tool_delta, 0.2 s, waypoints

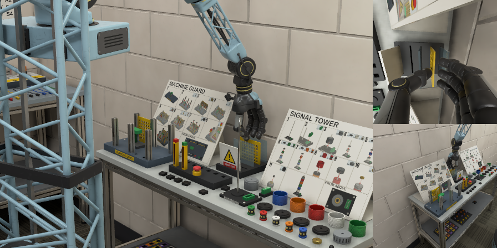R 246 665 2185, 15 98 13, 75 -20 64, 12, tips 0 -19 176, 30 16 178, 0 17 178, -30 17 178. Camera 802, 0 28 96, 100 0 0

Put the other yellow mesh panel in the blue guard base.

R500497514500500500493t500504500i500496500m500496500r500496500
